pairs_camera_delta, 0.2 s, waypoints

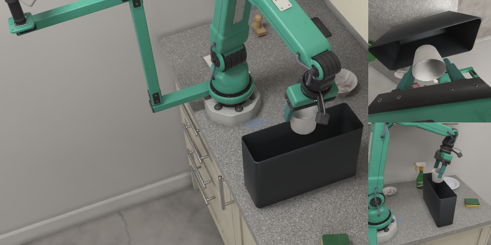R 292 -26 1519, -5 44 90, -95 26 -19, 69. Camera 1385, -11 -68 -73

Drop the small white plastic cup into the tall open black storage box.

position x=+3 y=+20 z=+22 rotation rx=+0.0 ry=-0.4 rz=-0.4 grip=-7
